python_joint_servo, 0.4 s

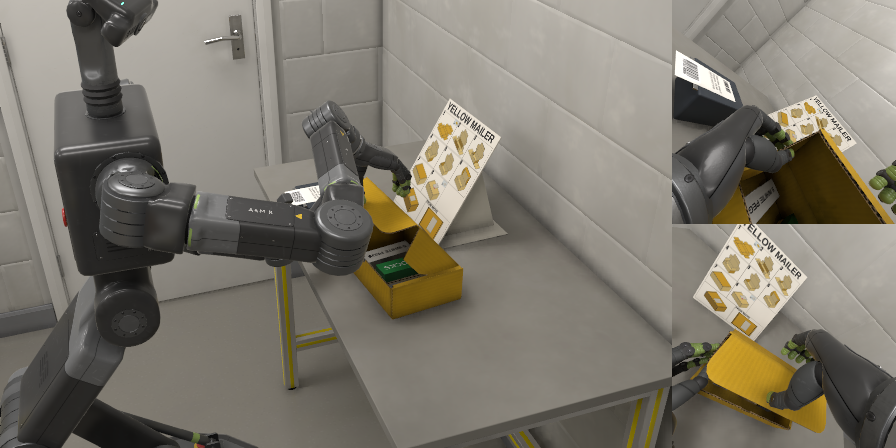R joints 78 18 -74 102 39 -91 69, 510 12 1019, 9 1 -100, 99 12 9, 65, tips 15 7 125, 21 87 125, 4 88 126, -13 88 122, -27 89 109. L joints 9 9 -42 99 -79 -70 172, 506 122 937, 98 -19 5, -19 -98 -5, 0, tips 15 -38 124, 21 -52 126, 4 -51 124, -11 -50 120, -27 -49 110. Torso joints 323. Base. Camera 24 -1335 1802, 24 82 -51, 96 -29 -3
right.servo_j([1.355, 0.309, -1.287, 1.780, 0.688, -1.580, 1.204])
right.gripper.move(0.065)
right.move_thumb(0.015, 0.007, 0.125)
right.move_index(0.021, 0.087, 0.125)
right.move_middle(0.004, 0.088, 0.126)
right.move_ring(-0.013, 0.088, 0.122)
right.move_little(-0.027, 0.089, 0.109)
left.servo_j([0.155, 0.161, -0.742, 1.732, -1.376, -1.214, 2.997])
left.gripper.move(0.000)
left.move_thumb(0.015, -0.038, 0.124)
left.move_index(0.021, -0.052, 0.126)
left.move_middle(0.004, -0.051, 0.124)
left.move_ring(-0.011, -0.050, 0.120)
left.move_little(-0.027, -0.049, 0.110)
torso.move(0.323)
base.move(0.000, 0.000, 0.000)

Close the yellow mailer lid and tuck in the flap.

right.servo_j([1.316, 0.316, -1.319, 1.782, 0.646, -1.546, 1.223])
right.gripper.move(0.067)
right.move_thumb(0.015, 0.005, 0.125)
right.move_middle(0.004, 0.088, 0.125)
right.move_ring(-0.012, 0.088, 0.122)
left.servo_j([0.155, 0.162, -0.742, 1.730, -1.377, -1.211, 3.005])
left.move_thumb(0.016, -0.056, 0.117)
left.move_index(0.021, -0.044, 0.122)
left.move_middle(0.005, -0.048, 0.122)
left.move_ring(-0.011, -0.048, 0.119)
left.move_little(-0.027, -0.050, 0.110)
torso.move(0.324)
